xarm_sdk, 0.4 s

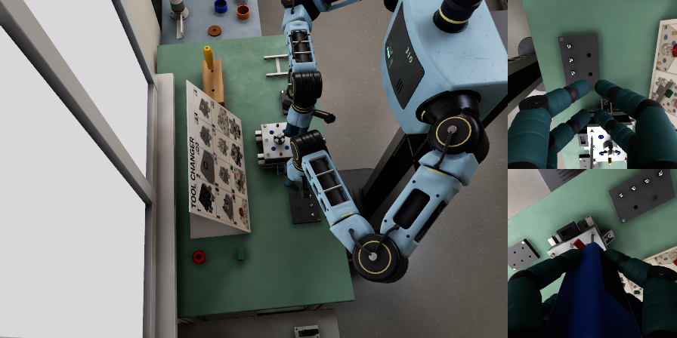R 330 -2 1073, 1 -2 -100, 44 90 -1, 19, tips 19 -17 130, 19 18 130, -19 17 130, -19 -17 130. L 341 147 1033, 0 0 -100, 100 -7 0, 3, tips 19 10 131, 19 -10 131, -19 -9 131, -19 10 131. Base. Camera 482 577 2106, -1 -41 -91, -100 8 -2
right.set_servo_cartesian([330.5, -2.2, 1073.4, -179.5, 1.0, 153.6])
right.set_gripper_position(146)
right.move_thumb(19.2, -17.3, 129.6)
right.move_index(18.6, 18.1, 129.9)
right.move_middle(-18.6, 16.7, 129.9)
right.move_ring(-18.6, -16.9, 130.1)
left.set_servo_cartesian([340.5, 147.1, 1033.4, 180.0, -0.3, 86.2])
left.set_gripper_position(26)
left.move_thumb(18.6, 10.0, 131.1)
left.move_index(18.6, -9.6, 130.9)
left.move_middle(-18.6, -9.3, 130.6)
left.move_ring(-18.6, 9.7, 130.8)
base.move(0.0, 0.0, 0.0)

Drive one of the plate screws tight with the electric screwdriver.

right.set_servo_cartesian([331.6, -2.0, 1076.0, -179.5, 1.0, 153.6])
right.set_gripper_position(33)
right.move_thumb(17.2, 6.6, 118.6)
right.move_index(20.6, -20.9, 104.0)
right.move_middle(-16.6, -21.4, 104.9)
right.move_ring(-16.6, 22.1, 104.1)
left.set_servo_cartesian([340.4, 147.1, 1033.5, 180.0, -0.3, 86.2])
left.move_thumb(18.6, 9.6, 130.3)
left.move_index(18.6, -9.0, 131.0)
left.move_middle(-18.6, -9.4, 130.6)
left.move_ring(-18.6, 9.6, 130.8)
base.move(0.0, -0.1, 0.0)
